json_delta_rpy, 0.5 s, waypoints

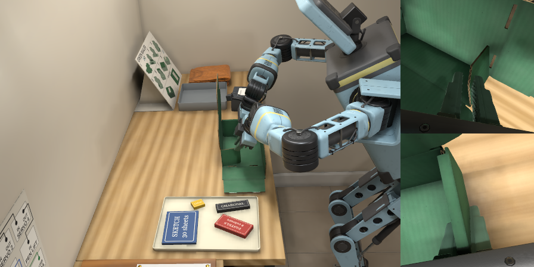R 549 -49 21, 39 8 -92, 17 -98 -1, 9. L 507 168 90, 47 -33 -82, -9 90 -42, 14. Base. Camera 266 1580 970, 23 -84 -50, -97 -22 -7

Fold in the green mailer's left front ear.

{"right": {"position": {"x": 1.4, "y": -2.6, "z": -20.1}, "rotation": {"roll": -0.3, "pitch": -1.1, "yaw": 0.0}, "grip": 0.00}, "left": {"position": {"x": -3.4, "y": 6.9, "z": 15.8}, "rotation": {"roll": -2.5, "pitch": 0.1, "yaw": -1.0}}, "base": {"forward": 0.1, "left": 0.1, "turn_left": 0.0}}
